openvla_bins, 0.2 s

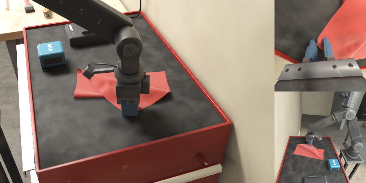R -18 40 780, 1 78 63, 6 -63 78, 20. Camera 1493, -1 -78 -63

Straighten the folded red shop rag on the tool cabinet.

128 127 129 128 128 128 33
